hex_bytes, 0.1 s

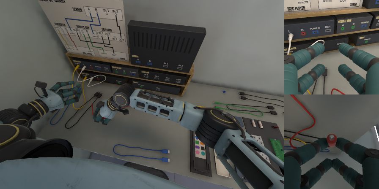R -205 516 237, -65 76 -3, 5 0 -100, 7, tips 19 -11 131, 19 12 131, -19 6 130, -19 -6 131. L -298 407 325, 43 31 85, 89 0 -46, 20, tips 19 18 131, 19 -18 131, -19 -18 131, -19 19 131. Base. Head 17 54. Camera 1422, 0 81 58, 100 0 0

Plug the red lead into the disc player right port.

81A806802800800800FFF800800800800800800800800800800800800800800800800800800D36800800800800800800800800800800800800800800800800800
